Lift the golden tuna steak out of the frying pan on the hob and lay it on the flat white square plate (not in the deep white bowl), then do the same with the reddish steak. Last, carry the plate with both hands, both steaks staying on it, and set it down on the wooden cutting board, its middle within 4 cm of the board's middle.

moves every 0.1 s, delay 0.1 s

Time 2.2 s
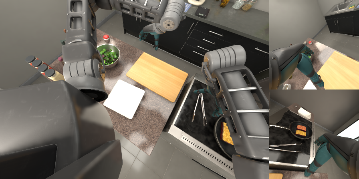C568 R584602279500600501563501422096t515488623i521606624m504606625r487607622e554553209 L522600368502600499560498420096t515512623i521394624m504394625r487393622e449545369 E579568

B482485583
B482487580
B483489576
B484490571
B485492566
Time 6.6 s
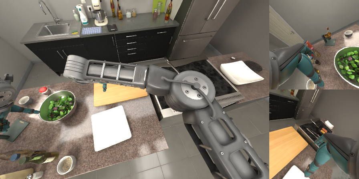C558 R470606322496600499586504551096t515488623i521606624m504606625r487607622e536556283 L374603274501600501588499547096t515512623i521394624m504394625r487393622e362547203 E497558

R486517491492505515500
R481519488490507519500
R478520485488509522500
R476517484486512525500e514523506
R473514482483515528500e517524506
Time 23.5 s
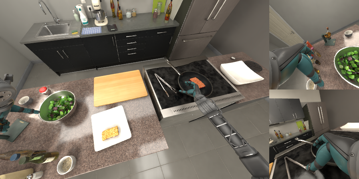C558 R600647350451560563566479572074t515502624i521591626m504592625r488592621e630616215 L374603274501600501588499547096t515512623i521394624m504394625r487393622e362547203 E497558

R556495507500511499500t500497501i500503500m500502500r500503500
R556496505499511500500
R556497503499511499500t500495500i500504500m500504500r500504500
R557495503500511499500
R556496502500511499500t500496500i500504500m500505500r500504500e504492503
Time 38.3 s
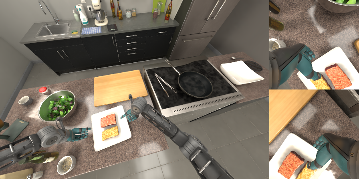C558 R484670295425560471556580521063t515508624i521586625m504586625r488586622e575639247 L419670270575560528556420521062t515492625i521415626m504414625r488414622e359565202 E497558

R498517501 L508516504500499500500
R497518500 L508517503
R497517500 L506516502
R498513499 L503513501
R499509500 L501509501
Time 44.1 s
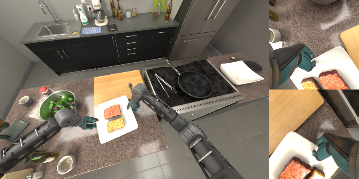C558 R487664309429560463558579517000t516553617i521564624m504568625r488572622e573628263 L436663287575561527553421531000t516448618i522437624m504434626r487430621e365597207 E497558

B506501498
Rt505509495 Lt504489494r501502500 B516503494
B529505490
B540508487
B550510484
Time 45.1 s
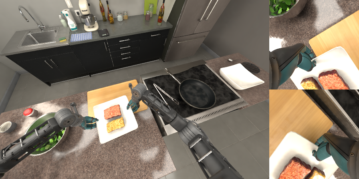C558 R487664309429560463558579517000t516553617i521564624m504568625r488572622e574628260 L436663287575561527553421531000t517448618i522437624m504434626r488429622e366597203 E497558

Rt505510494 B562519478
Lt505489494m500512495 B557518480
B549516483
B539513486
B529510490
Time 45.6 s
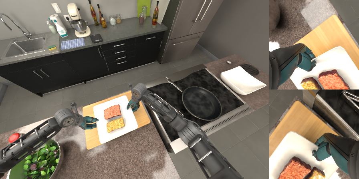C558 R487664310429560463558579518000t516553617i521565624m504568625r488572622e574628261 L436663287575561527553421531000t517448618i522437624m504434626r488429622e365598205 E497558

B517506494
hold
hold
hold
hold
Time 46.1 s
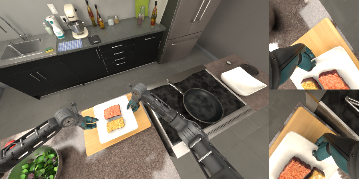C558 R487664309429560462558579517000t516553617i521565624m504568625r488572622e573628263 L436663287575561527553421531000t517448618i522437624m504434626r488429622e365597208 E497558

hold
hold
hold
R496500501 L500500503t506488493r499502500
R494505503e499496505 L498505504
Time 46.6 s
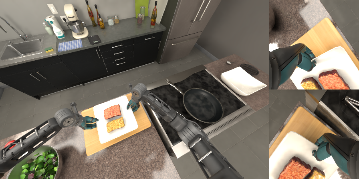C558 R487664309429560463558579517000t516553617i521565624m504568625r488572622e573628263 L436663287575561527553421531000t517448618i522437624m504434626r488429622e365597207 E497558

R491511504e498493508 L495512504
R490515505t506511494i499487496e494495506 L494516505
R490516504500499501500e491499502 L494517505
R492515503501499501500 L495515504501500500500
R495512502502500501500 L499512502502500500500
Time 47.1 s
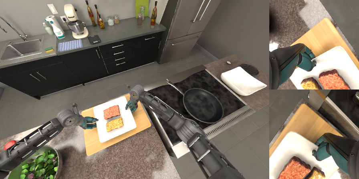C558 R483672311429560462558580518000t517553617i521565625m504568625r488572622e571626265 L432671289575560527553421531000t518447618i522437624m504434626r487430622e366600207 E497558

R497509500 L501509501
R498505500501500501500 L501505501501499500500
R498502500501500501500t504508495i499490497m500493498r500498500 L501502502502499500500t504491495i499509497m500509496
R498499501502500501500t501503498i500497499m500498499r500499500 L501499502503500501500t501497498i499503499m500503499r500501500
R499497500503500502500t500499500i500501500m500501500r500501500 L501496501503500501500t500501500i500499500m500499500r500499500
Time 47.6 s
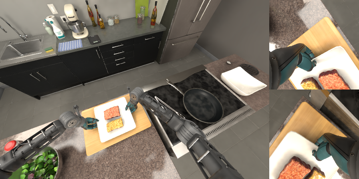C558 R483676311429560464557580520000t517553617i521565625m504568625r488572622e571628264 L432676289574561529553421529000t518448618i522437625m504434626r487430622e366602207 E497558

R499495500504500502500t500497501i500503500m500503500r500503500 L501495500504500501500t500503500i500497500m500497500r500497500
R500495501504501502500t500498501i500500499m500500499r500500499 L501495500504500501500t501501501i501500500m500500499r500500499
R500496501t500497501i500500499m500500499r500501500 L499496500503500501500t500503500i500500499m500500499r500499500
R501496501t499482504i500507500m500507499r500508499 Lt499517504i500493500m500494499r500492499
Rt499465506i500521500m500520499r500517500 Lt498534506i499477500m501482499r501480499
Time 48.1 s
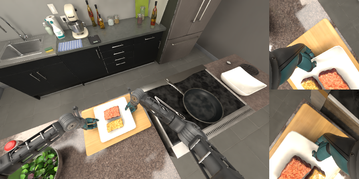C558 R482675311427560467555580524007t516550618i521571625m504574626r488577622e573629262 L432674289573560533555420524006t517450618i522431625m504429626r487425622e365600206 E497558

R501498502t499465505i499523499m501520498r501517499 Lt498535506i499475499m501480498r501479499
Rt499475502i499517498m501516498r500517498 Lt499525503i498480498m501484497
Rt500487500i500506499m501512498r500503500 Lt499513500i499495499r500500499
Rt500494500i500504500r500495500 Lt500506500r500504500
Rt500497500i500502500m501507499r500492501 L499502498i501500500r500506500
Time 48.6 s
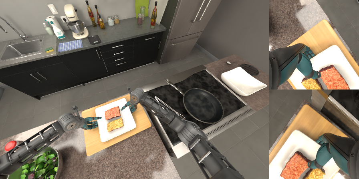C558 R482674311427560467555580524067t515511624i521593624m504592625r488596621e573628262 L432673289573560533555420524066t515489624i520407625m504409624r488406621e365599205 E497558

R506503501r500493500 L497502498t500502500i500501500m500495500r500506501
R508503502t500499500i501501500r500494500 L495502497i500502500m500496500
R511503504i501501501m501507500r500493500 L492501495i500506501m499497501r500503500
R513502505i501500501m501506500 L489500494i500506501m499497501
R516498505r500492500 L487497493m499498501
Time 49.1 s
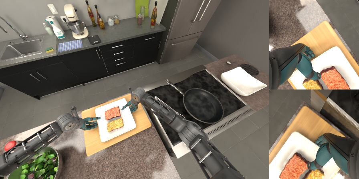C558 R484674313427560467555580524068t515509624i521592625m504592625r488591622e574628262 L430673288573560533555420524067t515492624i521411625m504409624r488414622e365598205 E497558

R517492506i499500500m500506500 L486491493m500499501
R516481506i500497499 L485480494m500503501
R516470507i500493500m499493501r500501500 L483468494m500507500
R516459508m499489501r500502500 L483458494
R517455508e513484511 L484454493
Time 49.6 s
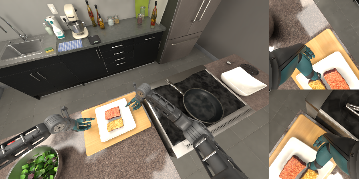C558 R492665316427560468555580524067t515508624i521588625m504594625r488584621e579626263 L422664284573560533555420525064t515492624i521414626m504412625r488414621e360583203 E497558

R513461506m500494500 L487460495
R510471505r500501500 L491471497
R505485501 L495485498
L498494499
R500500500
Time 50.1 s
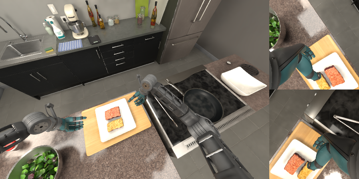C558 R498650318427560467555580524062t515508624i521586626m504585626r488586621e584621267 L417649282572561533555420525063t515492624i521414626m504414625r488414621e360558201 E497558

hold
hold
hold
hold
hold
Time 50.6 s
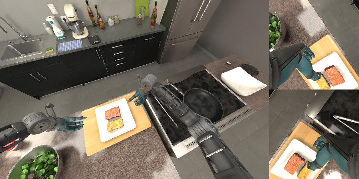C558 R497650318427560467555580524062t515508624i521586626m504585626r488586621e584621267 L417649282573560533555420525063t515492624i521414626m504414625r488414621e360557201 E497558

hold
hold
hold
hold
hold
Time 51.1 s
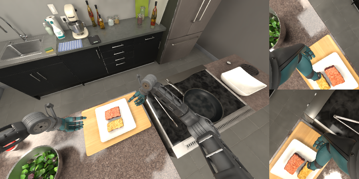C558 R497650318427560467555580524062t515508624i521586626m504585626r488586621e584621267 L417649282573560533555420525063t515492624i521414626m504414625r488414621e360557201 E497558

done
